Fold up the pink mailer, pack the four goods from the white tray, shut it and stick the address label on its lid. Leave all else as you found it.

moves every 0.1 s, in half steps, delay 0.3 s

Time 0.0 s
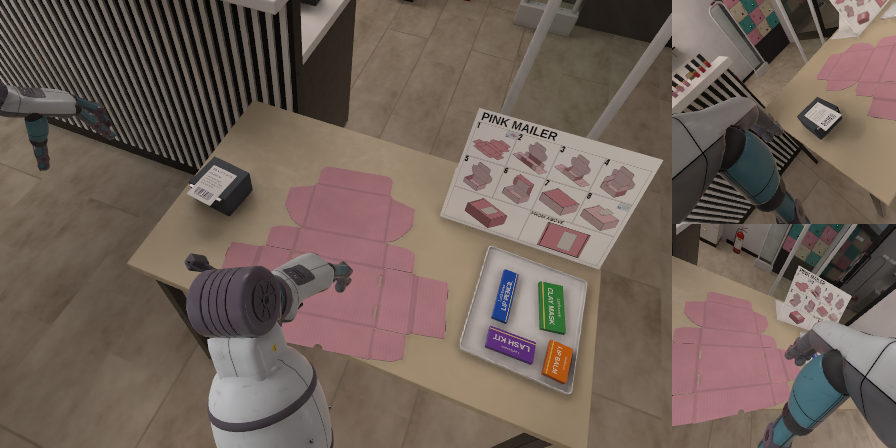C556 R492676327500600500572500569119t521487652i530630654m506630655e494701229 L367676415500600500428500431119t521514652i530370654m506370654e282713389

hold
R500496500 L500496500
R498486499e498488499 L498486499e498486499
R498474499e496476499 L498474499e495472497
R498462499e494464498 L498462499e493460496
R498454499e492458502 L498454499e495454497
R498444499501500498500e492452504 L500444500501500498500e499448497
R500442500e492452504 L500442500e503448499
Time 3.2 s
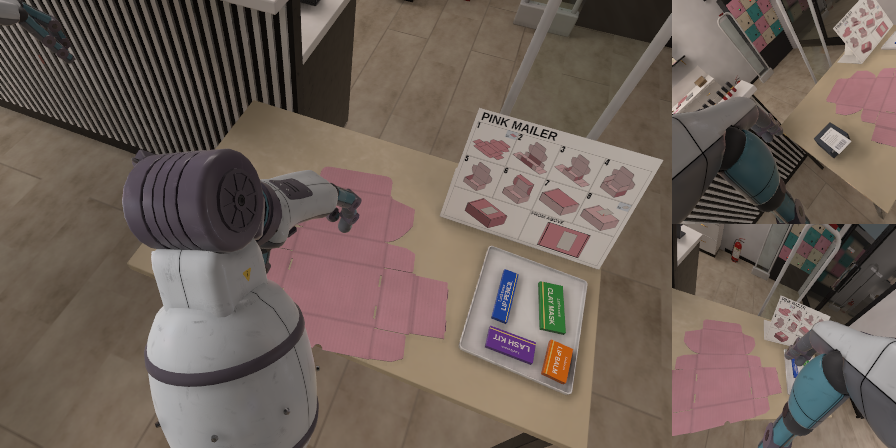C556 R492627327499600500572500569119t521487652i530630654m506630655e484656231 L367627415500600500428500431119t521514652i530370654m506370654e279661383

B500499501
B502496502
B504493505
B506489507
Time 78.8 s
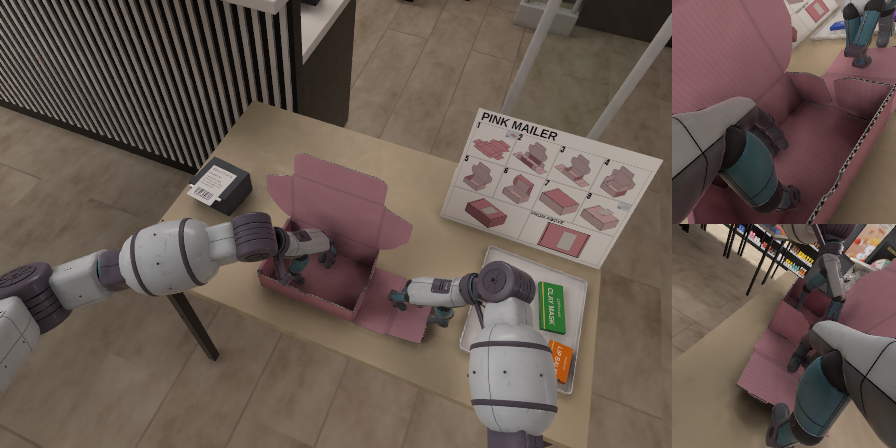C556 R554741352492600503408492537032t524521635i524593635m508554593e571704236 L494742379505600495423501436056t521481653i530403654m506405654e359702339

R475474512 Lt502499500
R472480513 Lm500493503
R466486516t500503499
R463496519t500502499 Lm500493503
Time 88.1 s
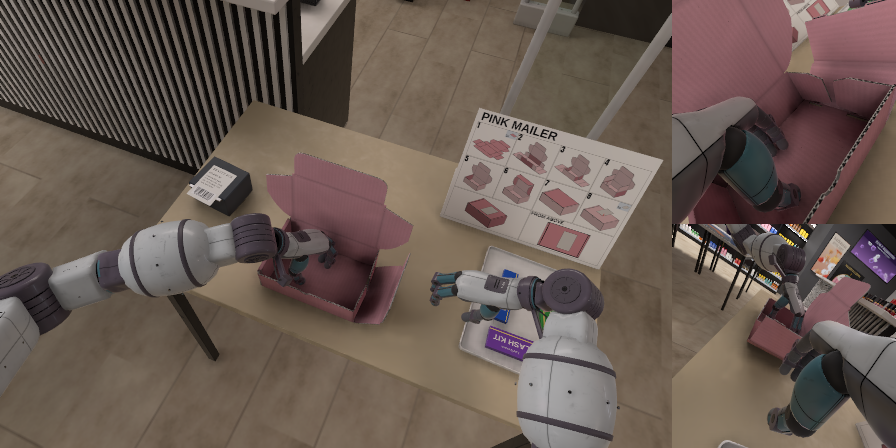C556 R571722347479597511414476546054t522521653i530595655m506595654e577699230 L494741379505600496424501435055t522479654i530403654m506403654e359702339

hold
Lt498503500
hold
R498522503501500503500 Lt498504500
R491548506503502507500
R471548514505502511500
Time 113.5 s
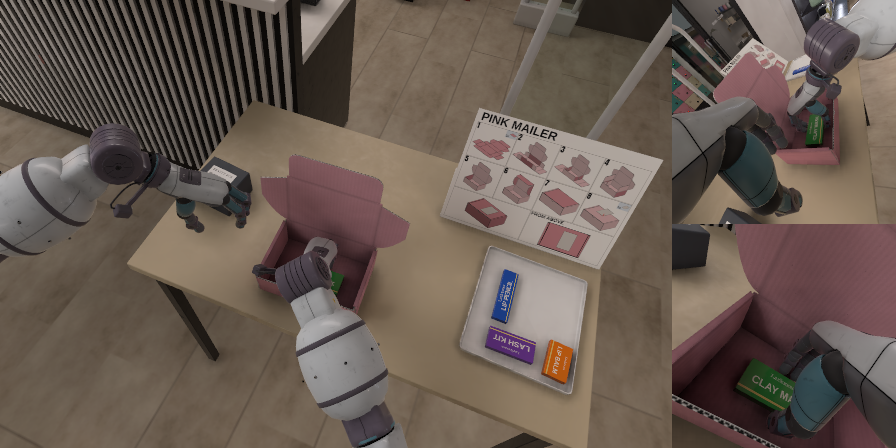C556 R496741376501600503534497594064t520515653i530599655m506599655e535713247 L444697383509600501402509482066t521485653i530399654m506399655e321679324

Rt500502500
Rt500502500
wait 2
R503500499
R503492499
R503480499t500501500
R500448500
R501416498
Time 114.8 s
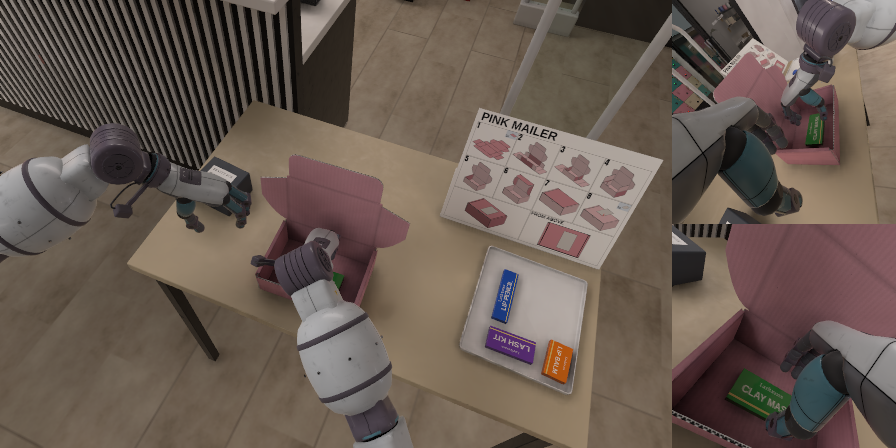C556 R497729375501600503534497594066t521515653i530601655m506601655e536711249 L444697383509600501402509482066t521485653i530399654m506399655e321679324

hold
hold
hold
hold
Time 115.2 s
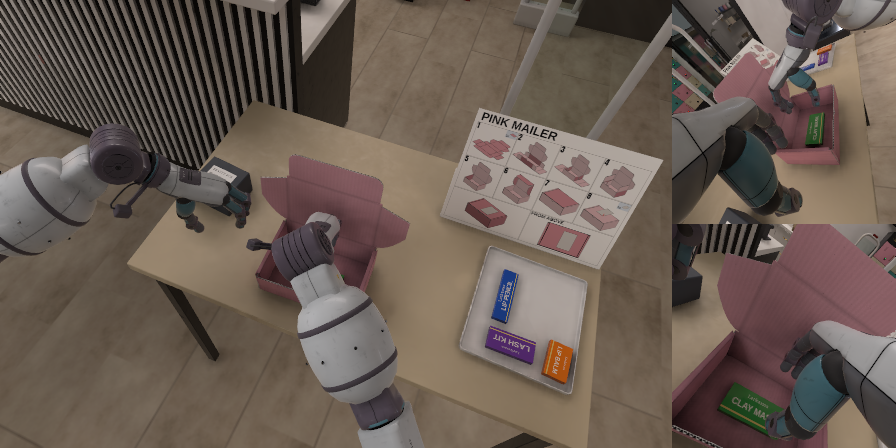C556 R497717375501600503534497594066t521515653i530601655m506601655e538705254 L444697383509600501402509482066t521485653i530399654m506399655e321679324

hold
R498502499
hold
R498500499
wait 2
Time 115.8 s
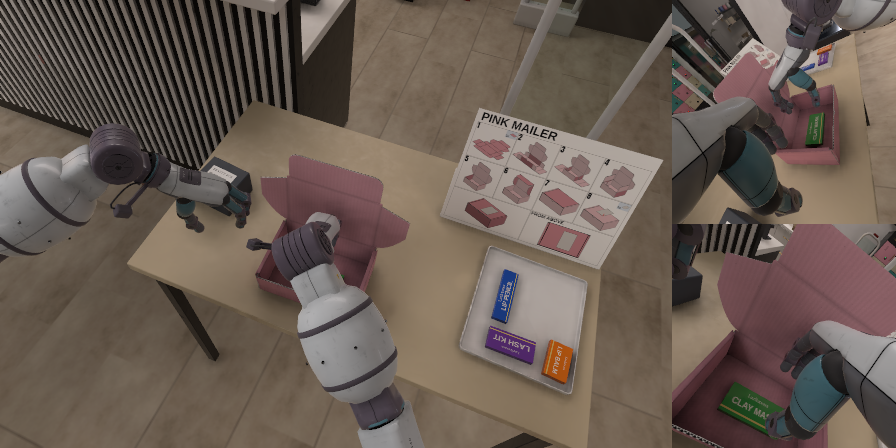C556 R497717375501600503534497594066t521515653i530601655m506601655e538705254 L444697383509600501402509482066t521485653i530399654m506399655e321679324

hold
R555498486500518500500t500503500i500497500m500497500
R611498473500538500500t500505500i500495500m500494500
R646496465500548500500t500505500i500495500e540498457
R644496464500548500500t500504500i500495500m500495500e540494462
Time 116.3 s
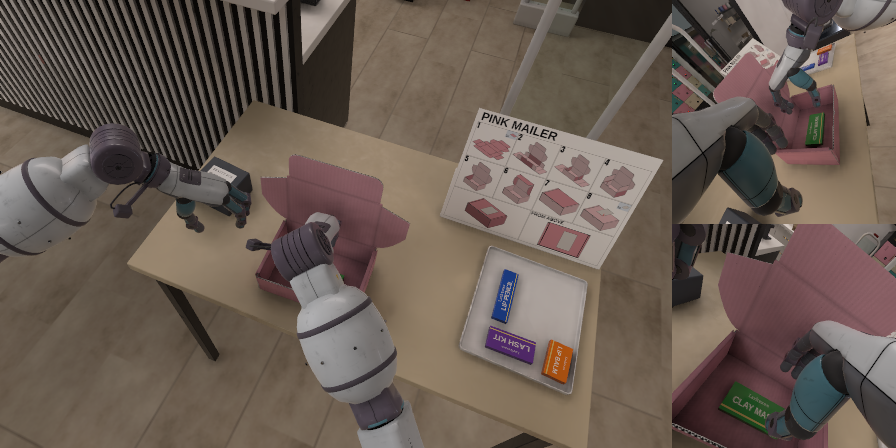C556 R497716375501600503535497594066t521515653i530601655m506601655e539705253 L444697383509600501402509482066t521485653i530399654m506399655e321679324

R646494465499550497500t500504500e537490467
R645496467499550497500i500497500e532490471
R644496468498550499500t499500500i500499500e530488477
R645500469498550499500t500501500i500498500e528486483
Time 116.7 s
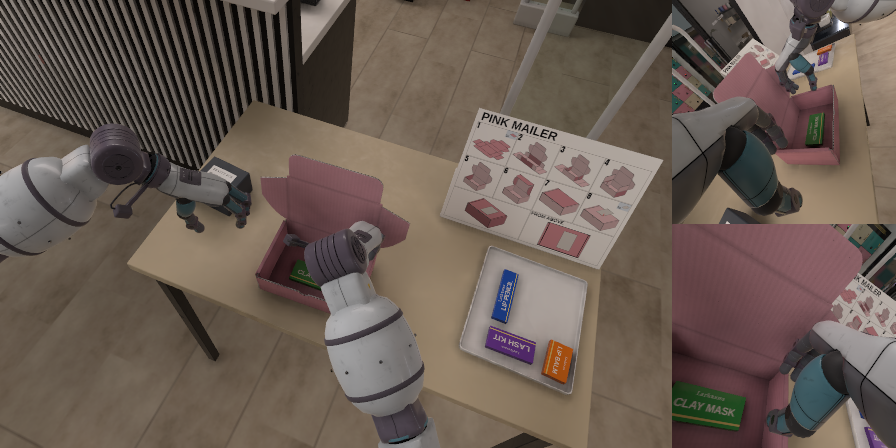C556 R521716369501600503560497580055t522520653i530596655m506595655e545705246 L444697382509600501402509482066t521485653i530399654m506399655e321679324

R648504476499552497500i501500500e522484493
R650508484499556497500e514482504
R644518493499562497500i500501500e502480526
R639526504499568497500e493476546
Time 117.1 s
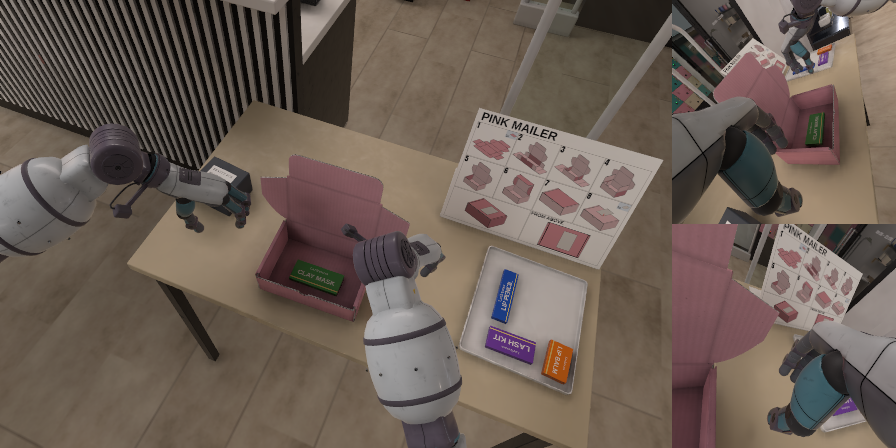C556 R554716362502600502586498552050t521522653i530593655m506593655e552702241 L444697383509600501402509482066t521485653i530399654m506399655e321679324

R634530515499572497500e485466567
R631532520499570497500
R621530520499564497500
R608526519499558497500
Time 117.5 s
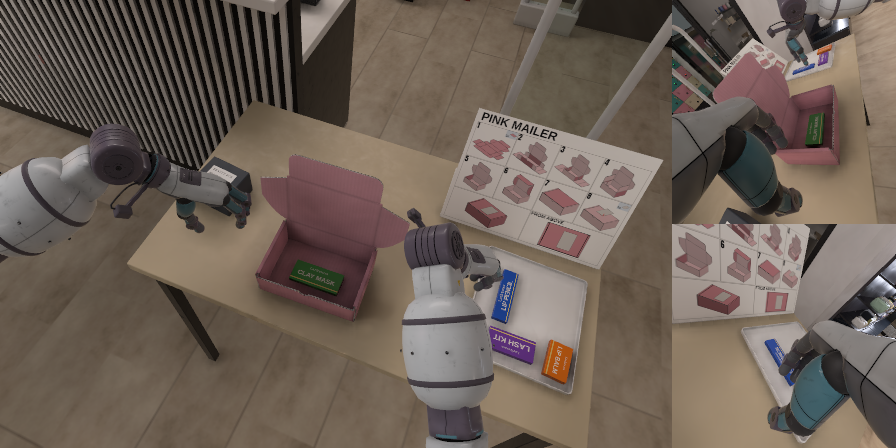C556 R583720361502600500599498510050t521523653i530593655m506593655e551697249 L444697382509600501402509482066t521485653i530399654m506399655e321679324

R585518516501548496500
R548508508501526496500
hold
R501500498
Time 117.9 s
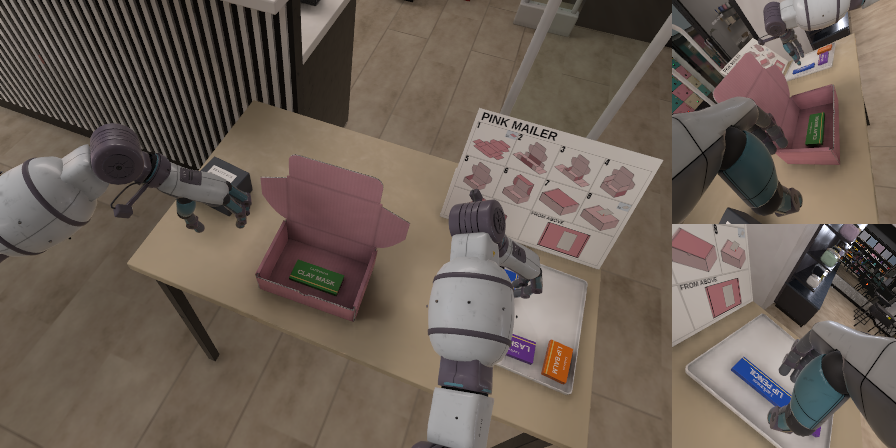C556 R606726365501600499594499467050t521523653i530593655m506593655e546685267 L444697383509600501402509482066t521485653i530399654m506399655e321679324

hold
R502500501
hold
R499508502
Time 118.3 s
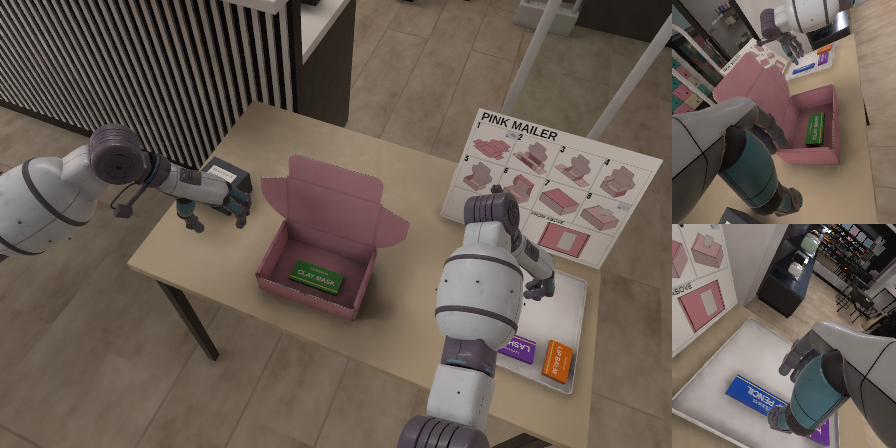C556 R610726365502600499592497460050t521523653i530593655m506593655e546683268 L444697382509600501402509482066t521485653i530399654m506399655e321679324

R494524501
R493544500500502500500
R494554498
R497550501
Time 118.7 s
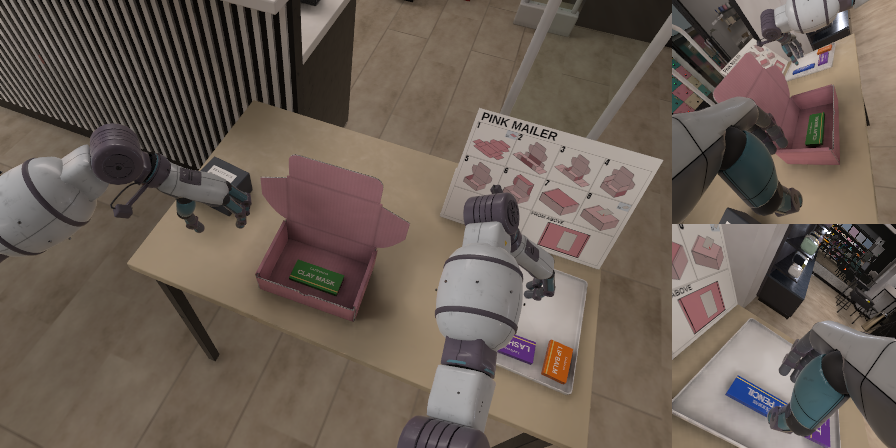C556 R610727366503600499592497460050t521523653i530593655m506593655e546684268 L444697383509600501402509482066t521485653i530399654m506399655e321679324

R498544499
R498534499
R498526499
R500516500
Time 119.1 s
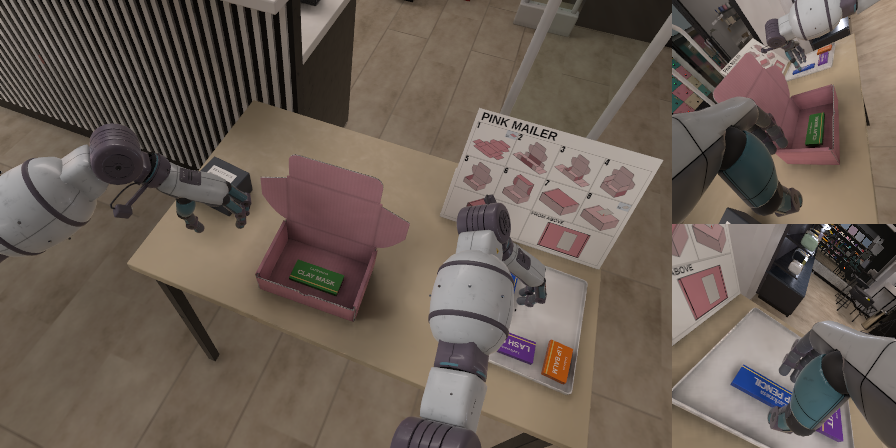C556 R609737366503600499591497460050t521523653i530593655m506593655e543687268 L444697383509600501402509482066t521485653i530399654m506399655e321679324

R500508500
hold
hold
Rt500499500
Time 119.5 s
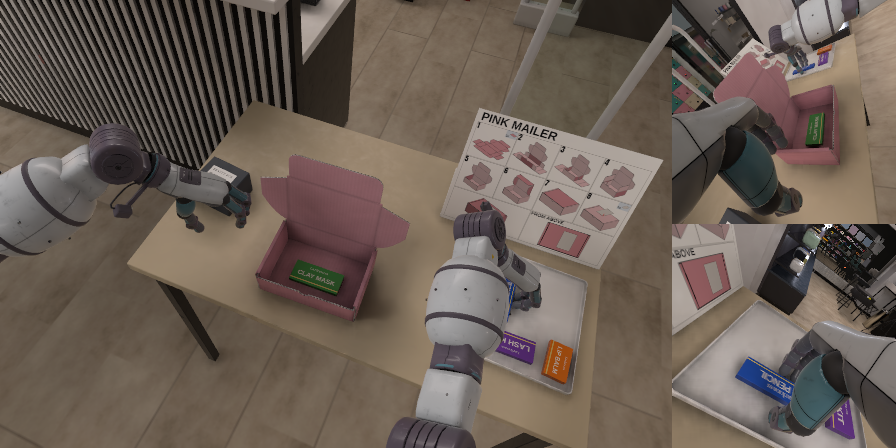C556 R609741365503600499591497460050t521523653i530593655m506593655e542687268 L444697382509600502402509482066t521485653i530399654m506399655e321679324

Rt500500501i500498500m500498500
Rt500504500i500495500m500495500
Rt500508500i500492500m500492500
Rt500511500i500490500
Rt500511500i500494500m500494500
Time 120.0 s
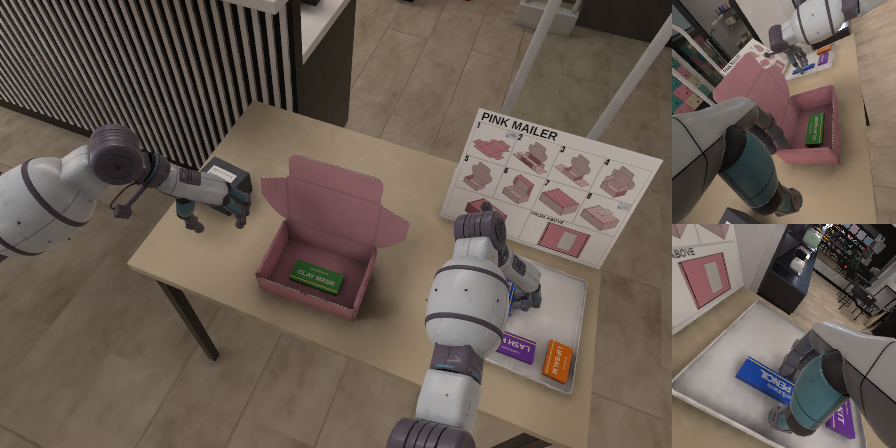C556 R609741366502600499591498460048t521524653i530592655m506592655e542687268 L444697382509600501402509482066t521485653i530399654m506399655e321679324

Rt500505500i500495500m500495500
R504510498i500497499m500499499
Rt501509497i500493498m500498498
Rt502516496i500491497m500497498
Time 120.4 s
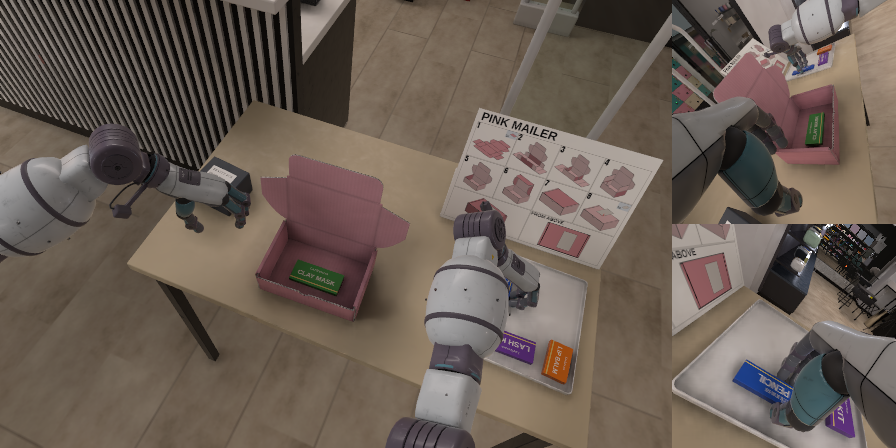C556 R609741366502600500592498460034t521529654i530584655m506584655e542687268 L443697382509600501402509481066t521485653i530399654m506399655e321679324

Rt502519496i500490498m500496499
hold
Rt502517496m500496499
Rt502517496i499489497m500495499
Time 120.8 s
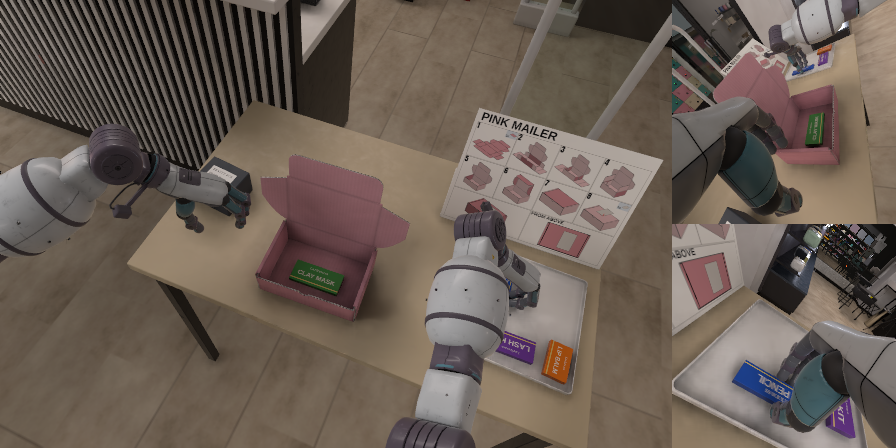C556 R609741366502600500592498460031t521530653i530581654m506583654e542687268 L444697382509600501402509482066t521485653i530399654m506399655e321679324

hold
hold
hold
hold
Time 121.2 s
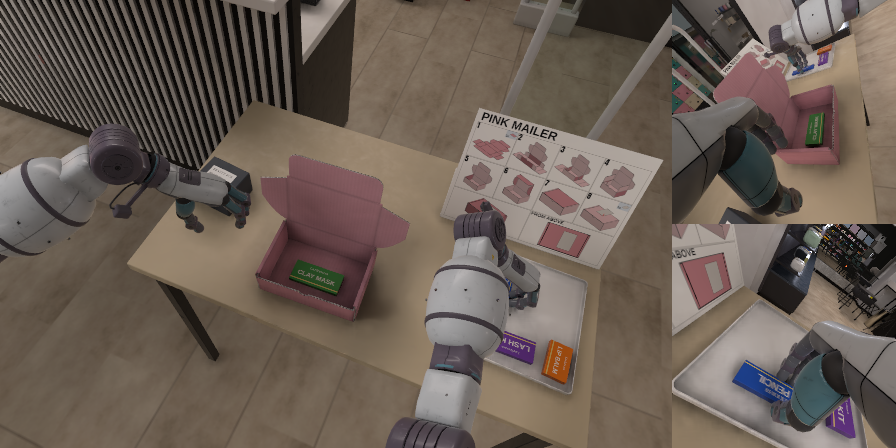C556 R609741366502600500592498460031t521531653i530582655m505583654e542687268 L444697382509600501402509482066t521485653i530399654m506399655e321679324

hold
R501506498
R501492498
R501470498
R492436497499494497500e521496483
R474408495500486500500e529502471
R442418490500470500500e527528448
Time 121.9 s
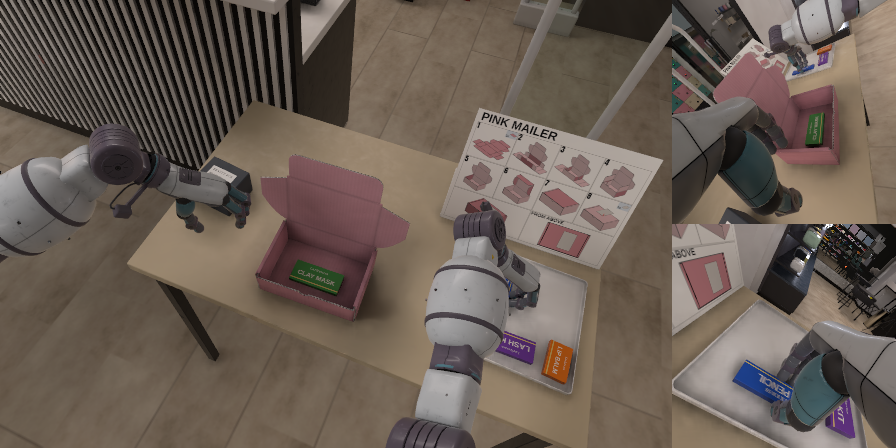C556 R609740365502600499591497460031t521531653i529582655m505582654e543687268 L444697383509600501402509482066t521485653i530399654m506399655e321679324

R412446485499452502500e523550429
R388468481497438501500e519558417
R378470481499434502500e520548420
R371470484499432502500
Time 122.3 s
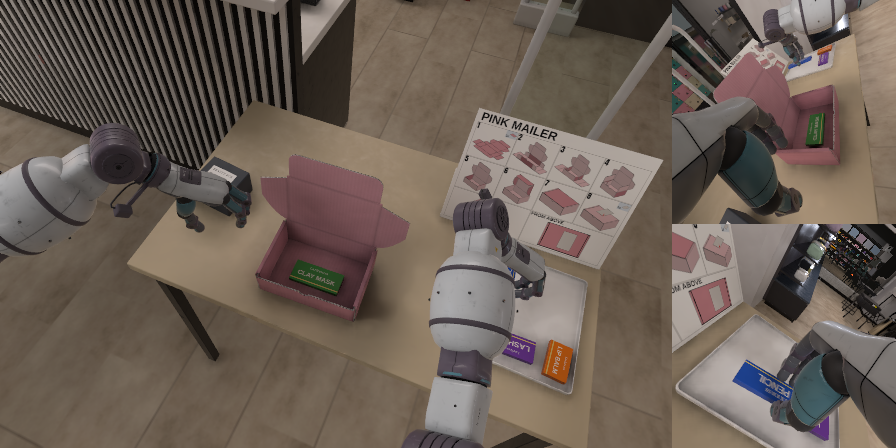C556 R604725365503600500595497469031t521531653i529582655m505582654e547689262 L444697383509600501402509482066t521485653i530399654m506399655e321679324

R372474487498430503500
R368480496498434503500
R366486507498442503500e497516479
R361492518499448502500e488512499
